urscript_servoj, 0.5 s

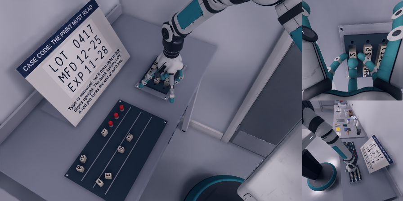R joints 4 56 91 8 36 26, 624 -21 36, -3 8 -100, 81 -59 -7, 92, tips 0 -119 127, 112 -36 129, 14 17 146, 13 -17 94, -22 -8 146. Torso joints 855. Base. Camera 194 454 849, 41 -37 -83, -66 -75 0
servoj([0.0732, 0.9725, 1.5805, 0.1360, 0.6241, 0.4476])
rq_move(107)
set_thumb([0.000, -0.119, 0.127])
set_index([0.112, -0.036, 0.129])
set_middle([0.014, 0.017, 0.146])
set_ring([0.013, -0.017, 0.094])
set_little([-0.022, -0.008, 0.146])
set_torso([0.855])
set_base([0.000, 0.000, 0.0000])

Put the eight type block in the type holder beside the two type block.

servoj([0.0374, 0.8935, 1.6253, 0.1300, 0.6562, 0.4775])
set_index([0.112, -0.037, 0.129])
set_little([-0.022, -0.007, 0.147])
